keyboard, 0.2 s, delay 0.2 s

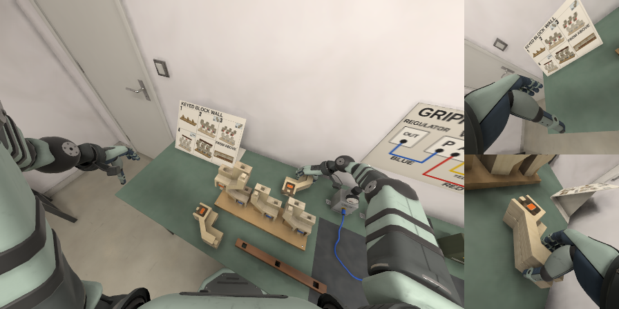R 370 677 426, 1 100 1, -90 0 43, 54, tips 13 6 105, 18 72 107, 3 72 106, -11 72 102. L -326 397 293, 0 100 0, -2 0 -100, 79, tips 13 7 104, 17 -85 105, 3 -85 106, -11 -86 102. Base. Camera 726, 0 75 66, 100 0 0

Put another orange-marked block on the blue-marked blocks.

R> r1 x15
